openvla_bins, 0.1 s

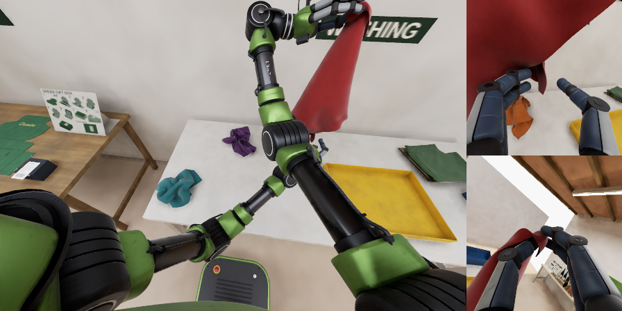R 288 -348 375, 76 15 -63, -64 3 -77, 0, tips 0 -4 146, 12 3 147, -12 4 147. L 351 -70 704, 40 -76 52, 92 32 -25, 40, tips 0 29 145, 12 -28 147, -12 -28 147. Base. Head 8 52. Camera 862, 0 -61 -79

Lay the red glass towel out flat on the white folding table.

128 128 128 128 128 128 0 128 128 128 128 128 128 128 128 128 129 126 129 128 128 128 64 128 126 128 128 130 128 128 130 128 128 128 128 128 128
